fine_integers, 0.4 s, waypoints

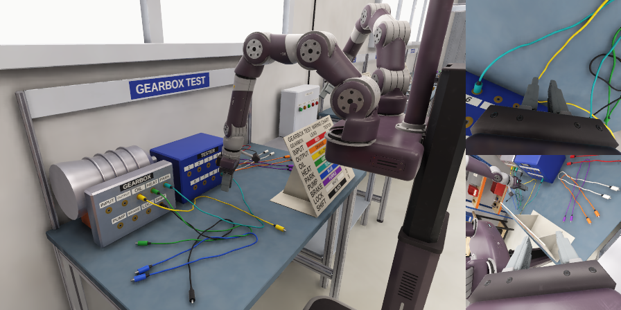R 346 -347 1213, 11 72 -68, 64 -58 -51, 50. L 459 235 937, 14 6 -99, -39 92 0, 22. Base. Camera -156 966 1431, 58 -73 -36, -78 -62 0
34624,-34654,121335,-22466,-7562,-4725,4968,45861,23490,93667,-5924,29327,448,2180,0,0,0

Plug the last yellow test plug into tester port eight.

34638,-34682,121325,-22467,-7560,-4734,4968,45212,23608,93823,-11280,27348,1168,2180,1,5,1
